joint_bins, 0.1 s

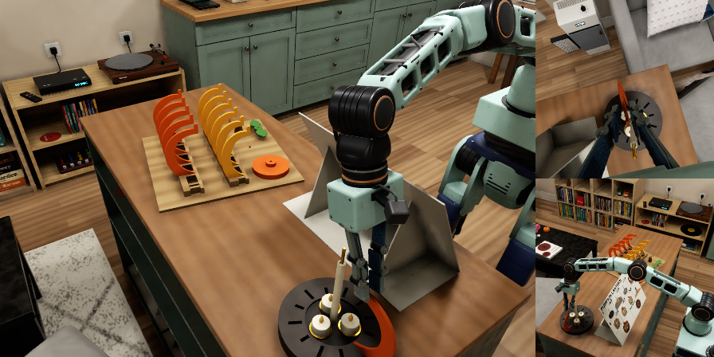R joints 2 69 28 36 -12 75 -79, 722 141 199, 1 25 -97, 100 -1 0, 19. Torso joints 458. Base. Camera 1102 421 716, -45 -68 -58, -83 55 0

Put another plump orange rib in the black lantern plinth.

131 122 126 132 130 127 139 44 128 128 128 128
